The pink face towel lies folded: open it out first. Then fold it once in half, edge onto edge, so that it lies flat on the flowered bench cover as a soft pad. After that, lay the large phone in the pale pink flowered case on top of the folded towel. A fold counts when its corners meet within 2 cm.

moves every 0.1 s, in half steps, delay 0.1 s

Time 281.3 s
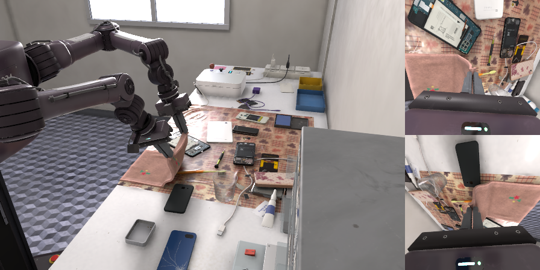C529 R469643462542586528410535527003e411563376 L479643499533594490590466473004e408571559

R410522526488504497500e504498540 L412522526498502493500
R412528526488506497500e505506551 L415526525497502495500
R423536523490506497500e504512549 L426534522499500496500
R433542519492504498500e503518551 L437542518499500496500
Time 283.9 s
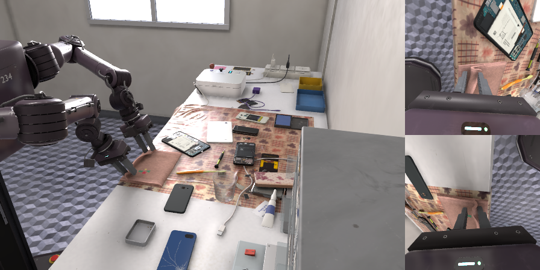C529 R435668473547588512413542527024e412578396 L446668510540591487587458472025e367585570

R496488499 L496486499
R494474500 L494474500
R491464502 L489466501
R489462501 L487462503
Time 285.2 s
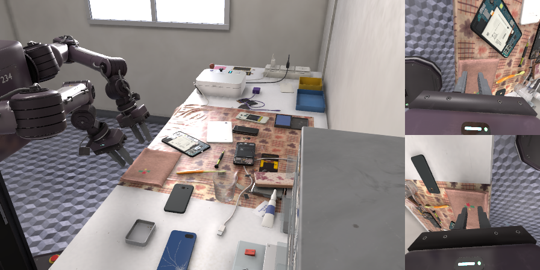C529 R433658473547588512413542527024e412574396 L444658510540591487587458472025e362586569

R498482485499500502500 L509476496496492501500
R498466470498500506500e500468477 L522456494492488500500e525508498
R495452455498500508500e496438468 L536438491487482501500
R495448449498502508500e491422458 L545434487485476502540
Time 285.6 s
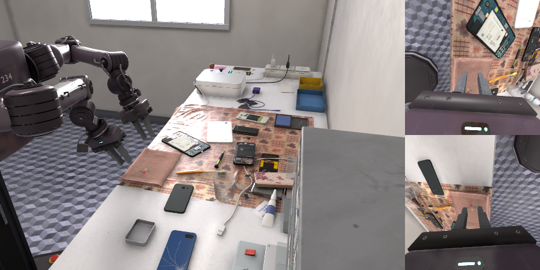C529 R433652469544589512412540527024e412570392 L448651510540590485588457481025e365586569

R492456446497502510500e486430459 L552444483482474504540
R490466445497500510500e486450459 L558458478481472503540
R491476450497500510500e486458459 L561474473481472503540
R489482449497502510500e486466461 L565482468481472503540
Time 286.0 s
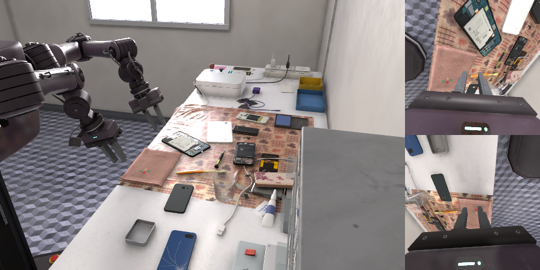C529 R432643457538592510410534527024e410556383 L460640506542589481591459506033e377584569

R487486449497502510500e489482458 L565486468481470503540
R486488451497500510500e490492454 L565486468481470501540
R489488449497500510500e489496456 L567486466481470501540
R487486449497500510500e487496455 L567488468481470503527
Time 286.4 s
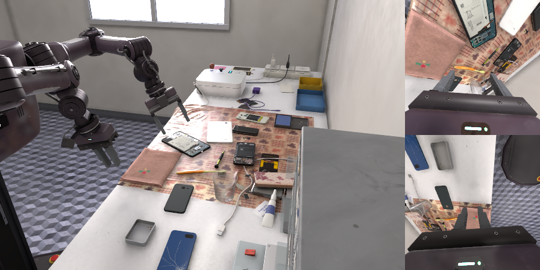C529 R429641446531595508408528527024e407551373 L476637499544587478587464532090e392578567

R487486449497500510500e482486458 L565488468481472503500
R487488449498502508500e475472462 L565488468481472501500
R487488449498502508500e474474464 L567486468481470501500
R487486449497500510500e477486461 L567484468481470503500
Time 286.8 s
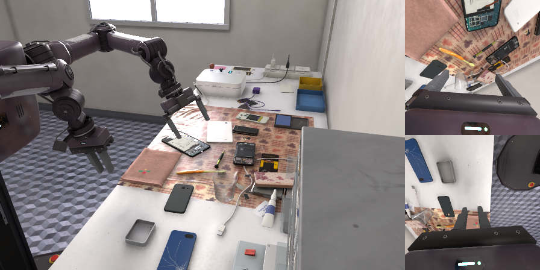C529 R427638435525597506406522527024e402547363 L491635491547585475578473556110e404573562

R487486449497500510500e478494459 L567486468481472503500
R487488449497502510500e477496461 L567486468481472501500
R487486449497502510500 L567486468481470501500
R487486449497500510500 L565486468481470501500
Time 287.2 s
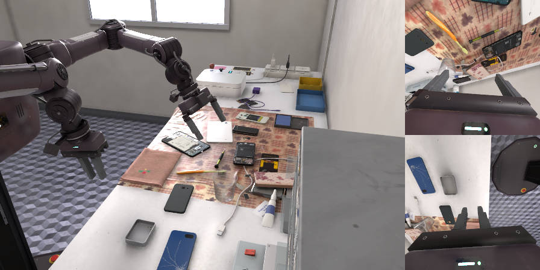C529 R425635424518598504405516528024e397544353 L507633484551582474564485576110e415569554

R487486449497500510500e472492466 L565486468481472501500
R487486449497500510500e466478472 L567486468481472503500
R487486449498500508500e465476476 L567488468481470503500
R489486449498502508500e470488473 L566486470481470501500
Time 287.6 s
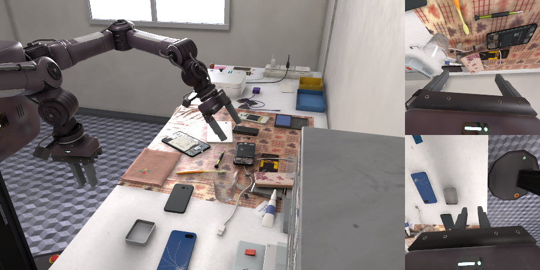C529 R422632413511599503404509527024e389542346 L522630477554580473545499589110e425567544

R487486449497502510500e474498474 L566486470481470501500
R487488449497500510500e473494478 L564486470481472501500
R488488451498500508500e469482485 L562488469483472502500
R488488460498502508500e472480490 L552488475485476502500
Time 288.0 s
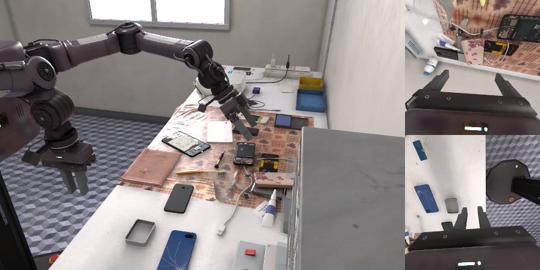C529 R420629401504600501404503528024e382539339 L537628471559577475524513596110e434567532

R491492471498500506500 L536490483489484501500
R494494482 L521492491494490500500
hold
hold
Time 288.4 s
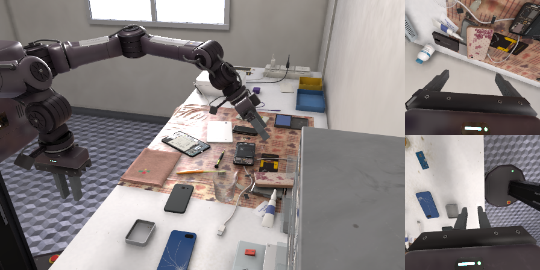C529 R419628396500600500404500528024e377537337 L545627467560576476512521597110e439568523

hold
hold
R498504499 L496502499
R496516499e503516503 L496514499e503518495
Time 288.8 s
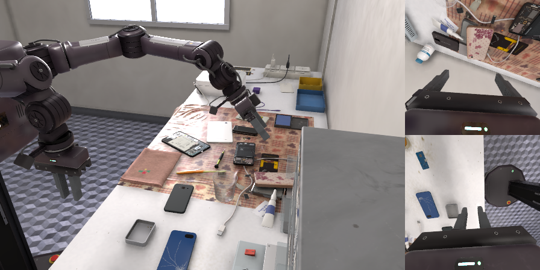C529 R419628396500600500404500528024e377537337 L545627467560576476512521597110e439568523

R496530499e503532503 L498528499e502534494
R498542499e505542503 L498542499e504544493
R500546500e508544502 L499544498e503544495
R498540499e506540502 L496538499e503540495
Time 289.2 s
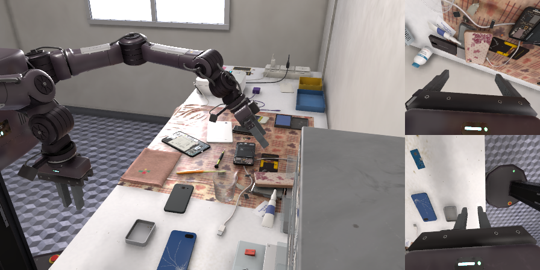C529 R419636396500600500404500528024e378543337 L545635467560576476512521597110e439574523

R496534499e503538503 L496532499e502536494
R496536499e503538503 L496534499e502538492
R496534499e501538502 L498532499e502538492
R498534499e501538502 L498532499e502538494
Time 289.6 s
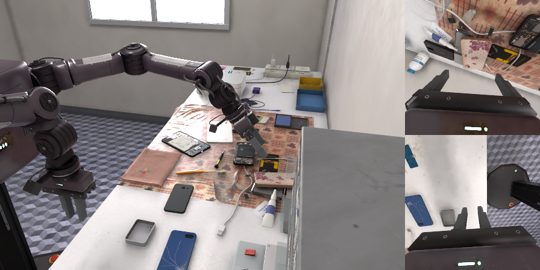C529 R419645396500600500404500528024e378551337 L545643467560576476513521597110e439583523

R498532499e501538502 L496532499e502538494
R498522499e499532502 L496522499e502532494
Re499516502
hold
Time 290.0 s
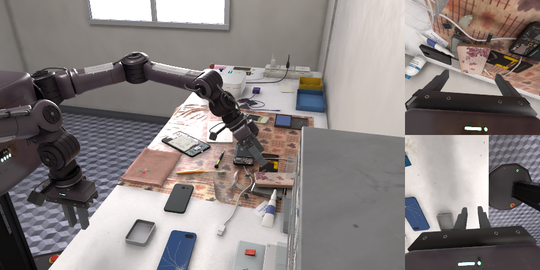C529 R419651396500600500404500528024e377559337 L545649467560576476512521597110e439590523

hold
hold
L498500499
L502500499
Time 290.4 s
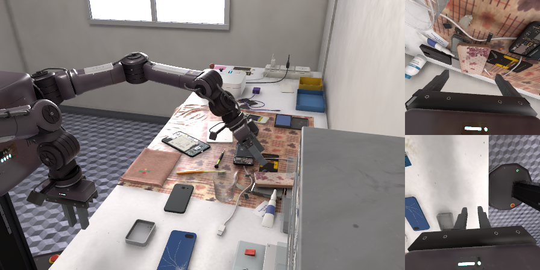C529 R419650396500600500404500528024e377559337 L545649467560576476512521597110e439591523

L511506497
L523516492
L539526488
L549532486
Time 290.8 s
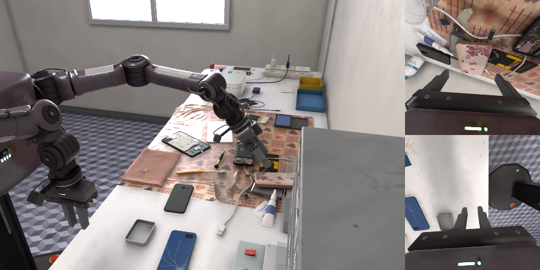C529 R419650396500600500404500528024e377559337 L549652466560576476513521597110e440592519

L552534485
L543534487
L528530489e506528402
L514526493501498498500e500530423
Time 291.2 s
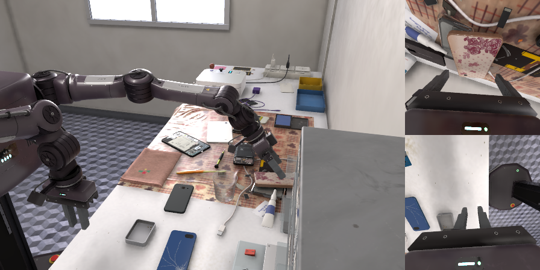C529 R419650396500600500404500528024e377559337 L561660463560576476512521597110e445598499

L507520496
L500520494
hold
R498500499
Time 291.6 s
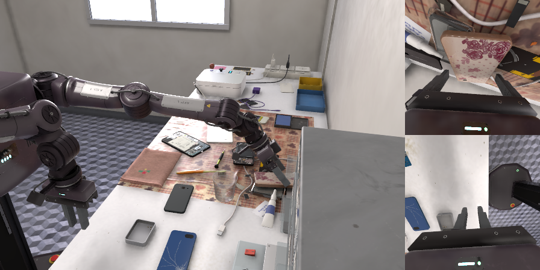C529 R419650396500600500404500528024e377559337 L563665461560576476512521597110e444605485

hold
L491498502
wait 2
L492500500
L492504500
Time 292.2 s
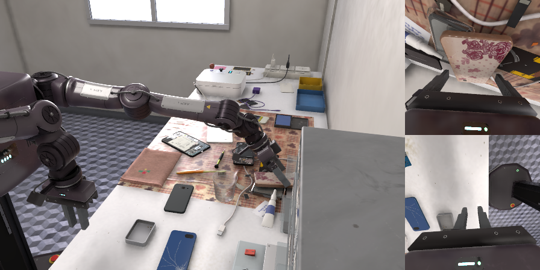C529 R419651396500600500404500528024e377559337 L563665461561576476512521597110e444605484

L490506499e500502506
L490504499e501498511
L492502500
L492502500
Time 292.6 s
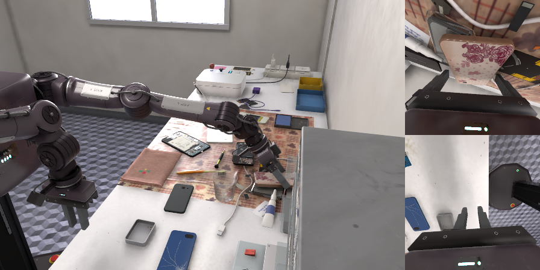C529 R419651396500600500404500528024e377559337 L563667461560576476512521597110e444605485

L492496500
L491496502
hold
hold
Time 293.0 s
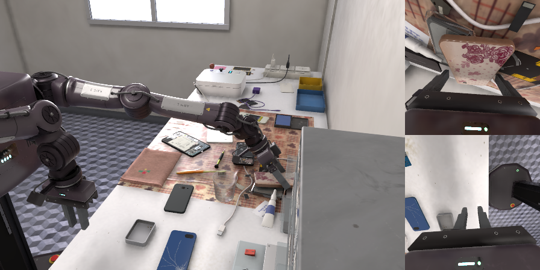C529 R419651396500600500404500528024e377559337 L563667461561576477512520597110e444605485

hold
hold
L491498502500500500460
L491498502500500500460
L492498500501500498460
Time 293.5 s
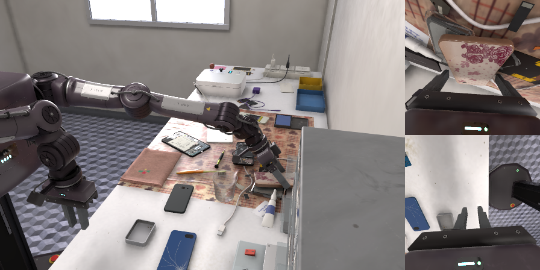C529 R419650396500600500404500528024e377559337 L563667461560576476512521597110e444605485

hold
L491496502500500500460
L491496502500500500490
L492496500500500500490
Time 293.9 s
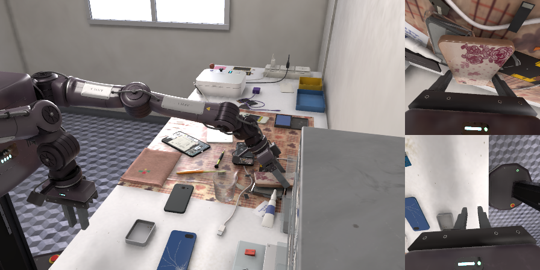C529 R419651396500600500404500528024e377559337 L563667461561576477512520597094e444605486

L492496500498500499490
hold
hold
L491496502
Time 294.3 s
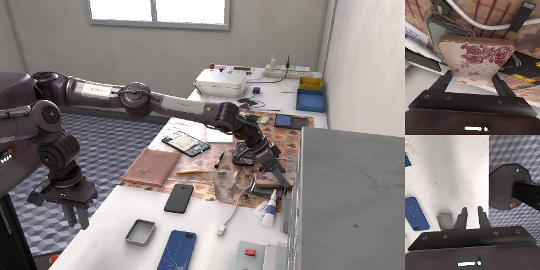C529 R419650396500600500404500528024e377559337 L563667461561576476512521597094e444605486

hold
hold
hold
L491494502
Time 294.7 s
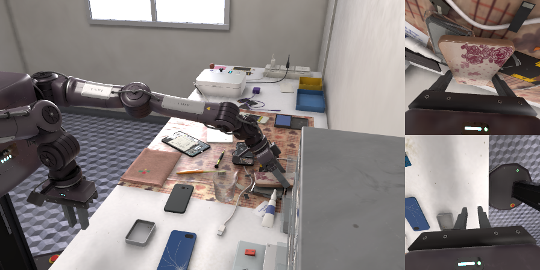C529 R419651396500600500404500528024e377559337 L563667461561576476512521597094e444605486

L491480502e499500489
L489462501e500488494
L485452502e503474513
L480452507500502500500e503468542
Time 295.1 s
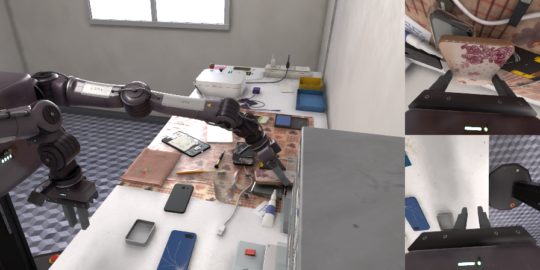C529 R419651396500600500404500528024e377559337 L563664461561576476512521597094e444603485

L469458508500508500500e503470582
L456462509502514499500
L443462512501520498500
L426466513501526498500
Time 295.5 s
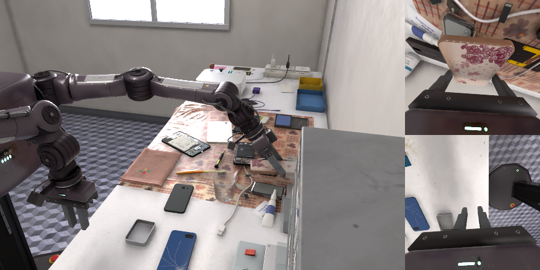C529 R419651396500600500404500528024e377559337 L558655463560575474517520597094e444596504

L413472516501530498500
L411476515502532499500
L413484514502532499500
L420488512501532496500
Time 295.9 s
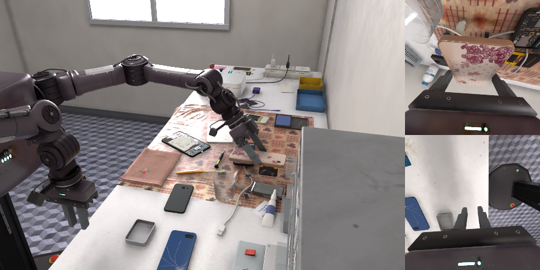C529 R419650396500600500404500528024e377559337 L541648467555575463538517591094e436593528

L427494511503534497500
L431498510502536499500
L433502509502538499500
L431504509503538497500
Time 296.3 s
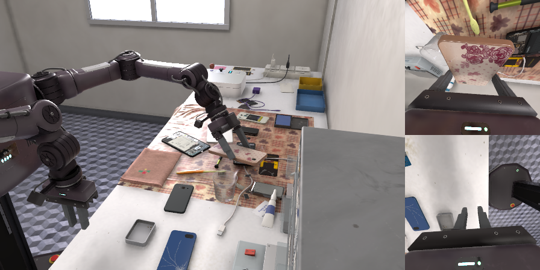C529 R419650396500600500404500528024e377559337 L525647470546574451560514579094e428594542

L429506510503538497500
L430506512502536499500e475496524
L430506512502536499500
L431504510503538497500
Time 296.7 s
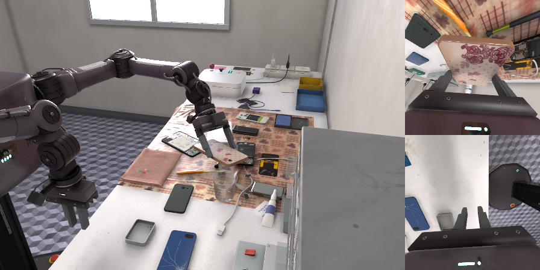C529 R419651396500600500404500528024e377559337 L510648473533574442580510559094e421594550

L430506512503538497500
L430506512503536497500
L430506512502536499500
L430504514502538499500
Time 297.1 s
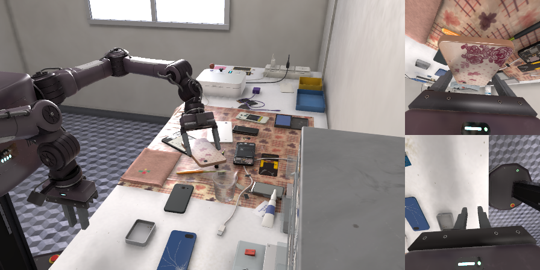C529 R419650396500600500404500528024e377559337 L496649476518575436594506535094e415595555

L430504514503536497500
L430504514503536497500
L430506514503538497500
L432508515503536497500
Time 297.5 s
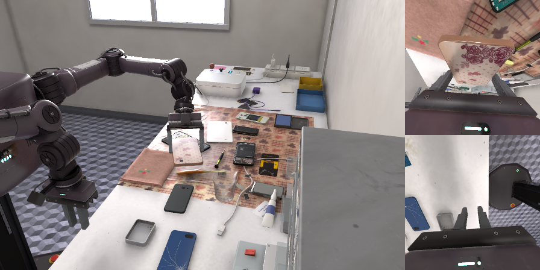C529 R419650396500600500404500528024e377559337 L480651479502576435600503507094e410595558

L432512515502532499500
L431518517502528499500
L429524516502522499500
L430528514502518499500
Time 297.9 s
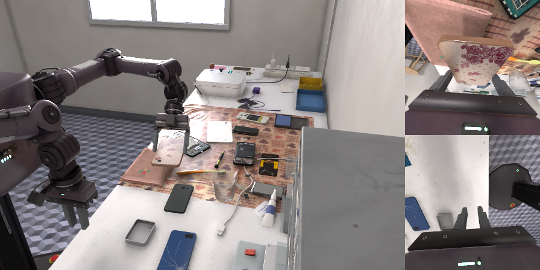C529 R419651396500600500404500528024e377559337 L466654483488578438598501482094e406596560

L437530512501514498500
L449530511500512500500
L467526506500508500500
L485526502
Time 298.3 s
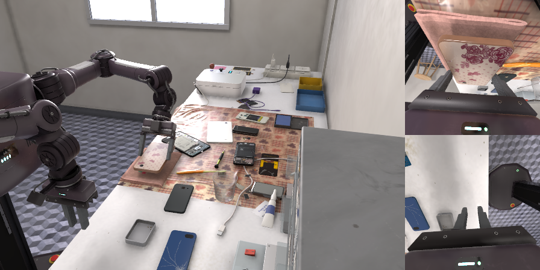C529 R418650396500600500404500528024e377559337 L452661486482578440596500471094e399599564

L496520501
hold
hold
hold
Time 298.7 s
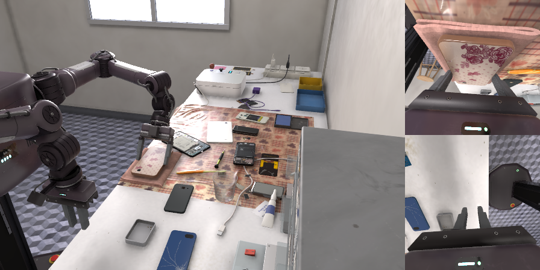C529 R419651396500600500404500528024e377559337 L451666487481578441595500470094e399599564

hold
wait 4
L498500499
L498502499
L498504499
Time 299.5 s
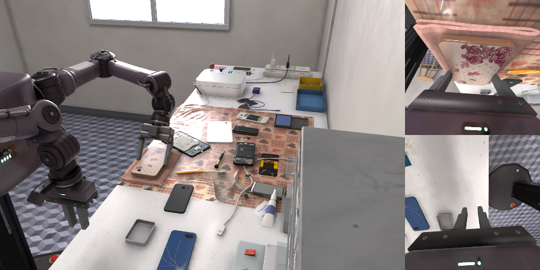C529 R419650396500600500404500528024e377559337 L451666487481578441595500470094e399599564

L499502498
L499502498
hold
L498500499
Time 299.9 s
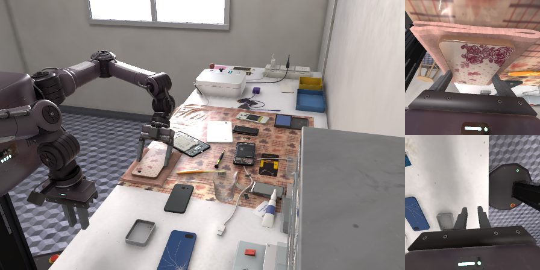C529 R419650396500600500404500528024e377559337 L451667487481578441595500470094e399599564

L498500499500500500516
L496500499
hold
hold
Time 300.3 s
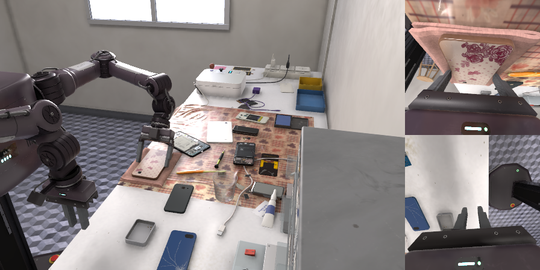C529 R419650396500600500404500528024e377559337 L451668487481578441595500470106e399599564

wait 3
L498498499
hold
hold
L499482502
L501466504
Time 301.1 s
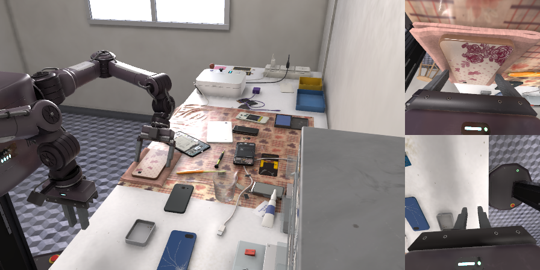C529 R419651396500600500404500528024e377559337 L451667487481578441595500470110e399599564

L502456507
L504450509
L513438514
L521434516
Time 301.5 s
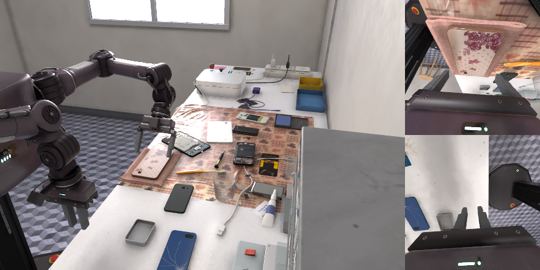C529 R419650396500600500404500528024e377559337 L452657489481578441595500470110e398599564

L518448511
Re502500501 L511466505e515482492
L509474505e510478492
L509472506e508474494
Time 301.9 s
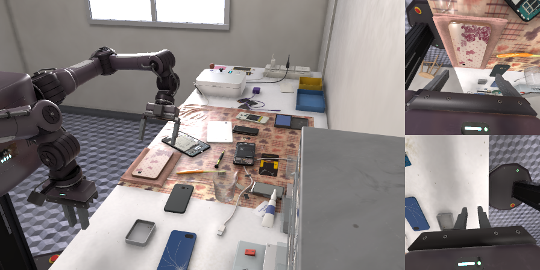C529 R419651396500600500404500528024e377559337 L456647491481578440595500470110e401596563

L509476506e508470492
L509476506e508470492
L509474506e508474492
L505478505e506476493
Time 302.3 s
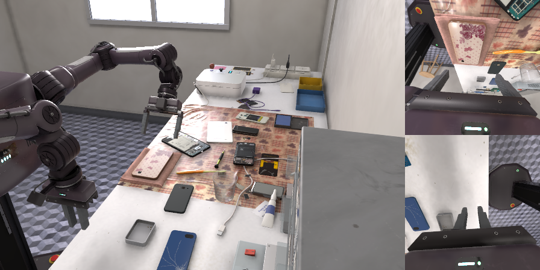C529 R419651396500600500404500528024e377559337 L459641493481578441595500470110e402591562

L502488501
hold
hold
L498498499
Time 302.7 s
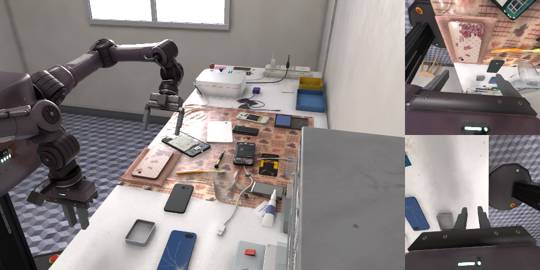C529 R419650396500600500404500528024e377559337 L460640494481578441595500470110e403588561

hold
hold
L496498499
hold
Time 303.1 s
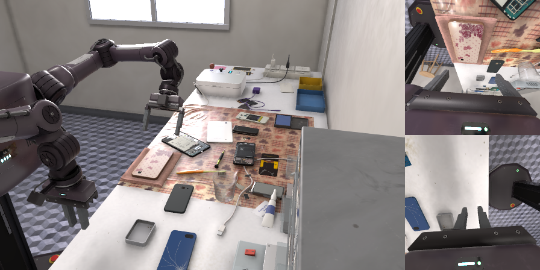C529 R419650396500600500404500528024e377559337 L460640494481578441595500470110e403588561

hold
hold
hold
hold
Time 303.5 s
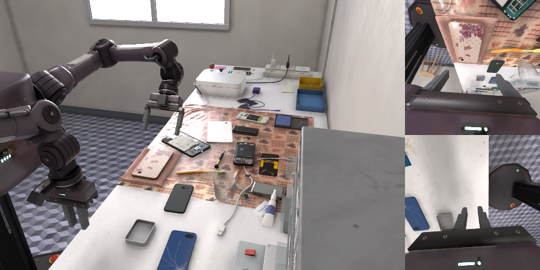C529 R419650396500600500404500528024e377559337 L460640494481578441595500470110e403588562

done
